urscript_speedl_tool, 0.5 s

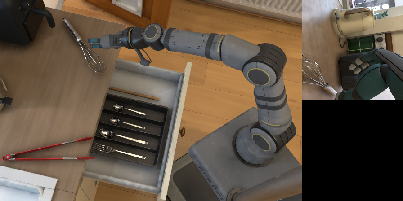R -82 957 608, -35 80 49, -93 -26 -25, 50, tips 13 8 105, 18 70 106, 3 71 105. Camera 1249, 7 92 39, 100 -8 0

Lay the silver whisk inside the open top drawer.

speedl(in_tool([-0.037, 0.037, 0.114, -0.18, -0.11, -0.35]), a=5)
rq_move(96)
set_thumb([0.000, 0.000, 0.000])
set_index([0.000, 0.000, 0.000])
set_middle([0.000, 0.000, 0.000])
